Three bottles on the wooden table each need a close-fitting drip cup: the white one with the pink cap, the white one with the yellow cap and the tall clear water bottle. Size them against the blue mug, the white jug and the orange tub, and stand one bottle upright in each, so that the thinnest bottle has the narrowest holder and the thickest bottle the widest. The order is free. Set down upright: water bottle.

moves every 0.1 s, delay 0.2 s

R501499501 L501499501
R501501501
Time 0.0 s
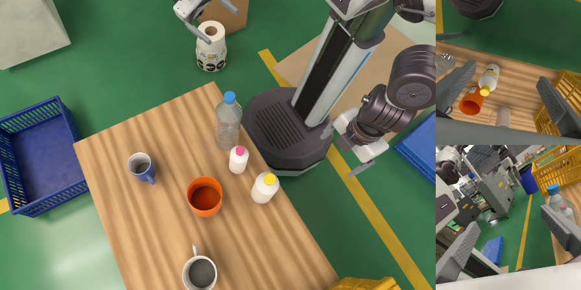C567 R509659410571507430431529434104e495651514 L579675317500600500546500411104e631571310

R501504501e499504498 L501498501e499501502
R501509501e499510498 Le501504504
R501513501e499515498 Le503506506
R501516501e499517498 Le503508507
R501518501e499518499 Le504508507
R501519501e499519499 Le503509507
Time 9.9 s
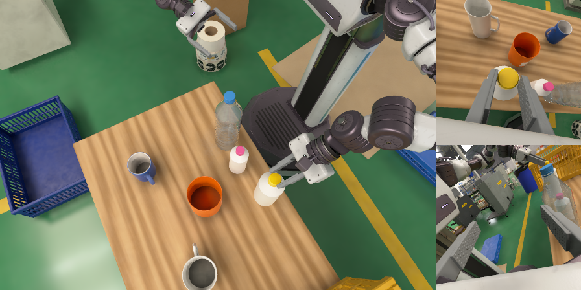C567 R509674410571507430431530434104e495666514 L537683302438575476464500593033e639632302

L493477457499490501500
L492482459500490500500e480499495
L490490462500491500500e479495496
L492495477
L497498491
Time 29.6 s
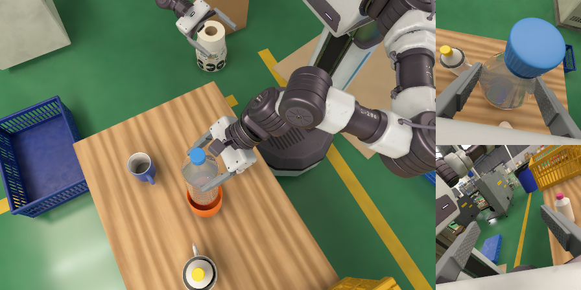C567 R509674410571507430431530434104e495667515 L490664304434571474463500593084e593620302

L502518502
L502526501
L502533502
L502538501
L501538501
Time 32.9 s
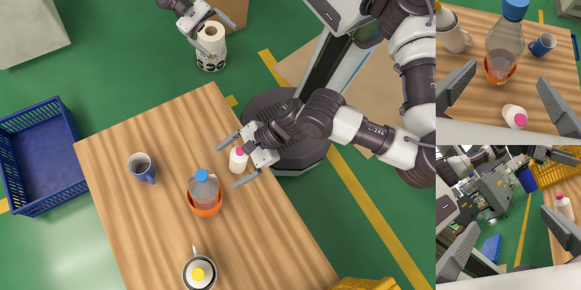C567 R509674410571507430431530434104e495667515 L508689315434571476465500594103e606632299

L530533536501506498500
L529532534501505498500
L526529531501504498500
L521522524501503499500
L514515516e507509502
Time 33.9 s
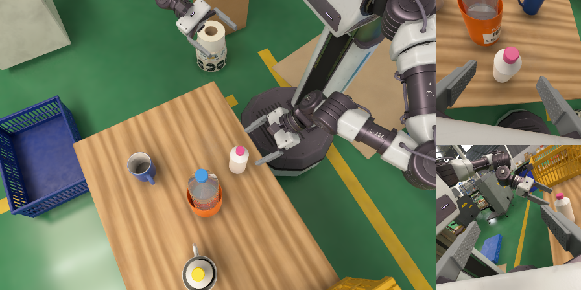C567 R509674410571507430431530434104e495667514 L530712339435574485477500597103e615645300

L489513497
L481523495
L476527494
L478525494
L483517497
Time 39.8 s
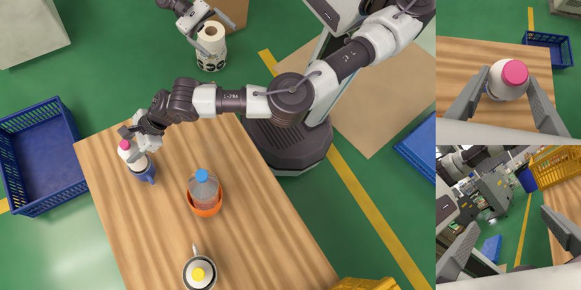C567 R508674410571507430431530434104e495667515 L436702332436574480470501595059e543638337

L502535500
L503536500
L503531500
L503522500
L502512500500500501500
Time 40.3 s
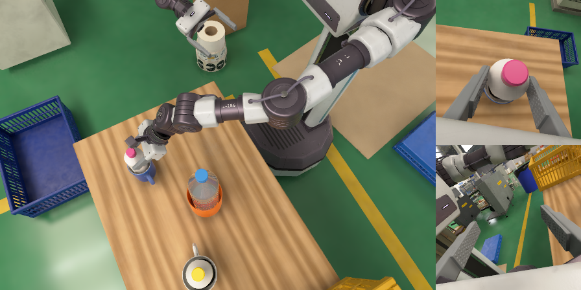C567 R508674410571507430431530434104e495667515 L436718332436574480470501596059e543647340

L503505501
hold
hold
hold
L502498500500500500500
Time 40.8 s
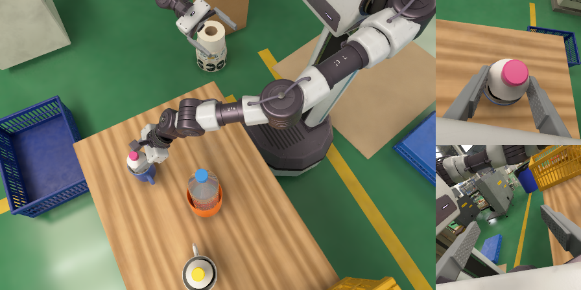C567 R509674411571507430431529434104e495667515 L436723332435573479470501595059e543651342

hold
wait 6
L503498500500500500531
hold
L502499500
hold
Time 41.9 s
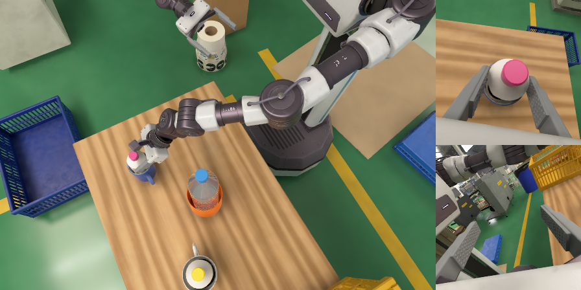C567 R508674410571507430431530434104e495667515 L436723332435574479470501595061e543651341

hold
hold
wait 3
L503498500
L508494502
L513488504
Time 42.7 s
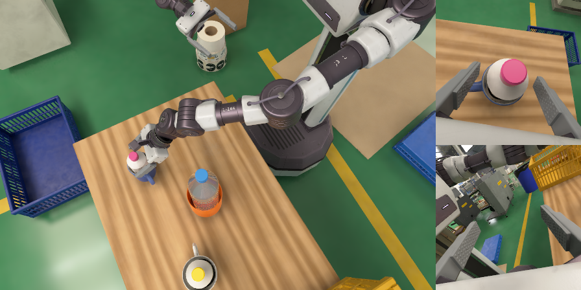C567 R508674410571507430431529434104e495667515 L436723332436574479470501595091e543651342

L520477506501500500500
L525467507
L525455507
L522449507
L516442506
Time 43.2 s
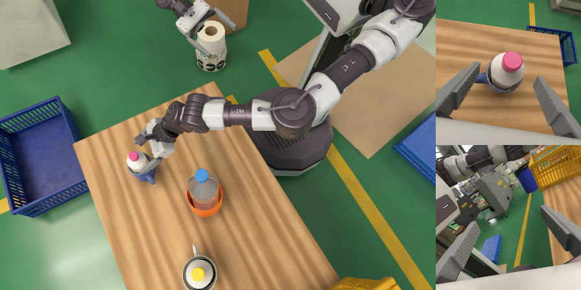C567 R508674410571507430431530434104e495667515 L442715334435574480470500595091e549647332

L513442505500500499500
L510441503
L509446503
L507457502
L505471501
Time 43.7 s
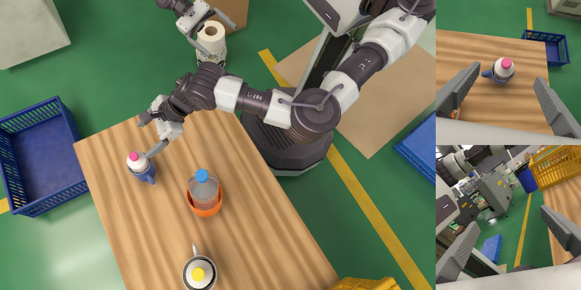C567 R508674410571507430431530434104e495667515 L450688336435574480470500596091e552634325

L503485501
hold
hold
hold
L502499500
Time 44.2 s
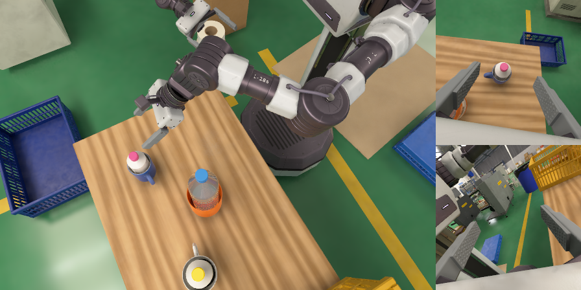C567 R508674410571507430431530434104e495667515 L452675337436574480470500596091e552626325

hold
hold
hold
hold
hold
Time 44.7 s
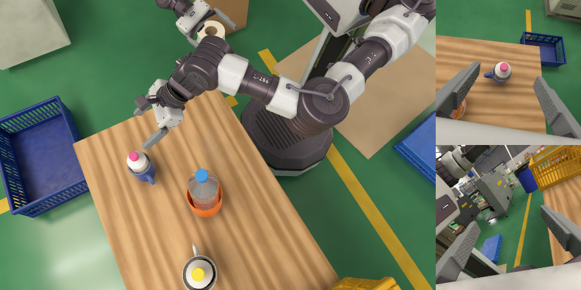C567 R509674410571507430431529434104e495667515 L452675337436574480470500595091e552626325

hold
hold
hold
hold
hold
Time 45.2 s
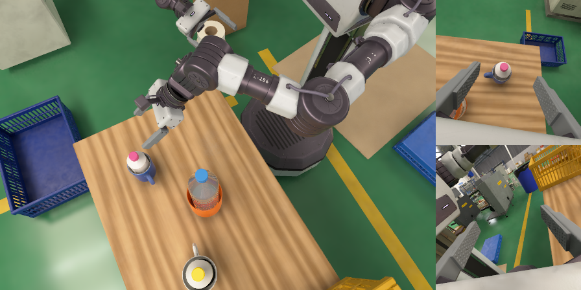C567 R509674410571507430431529434104e495667515 L452675337436574480470500595091e552626325

done
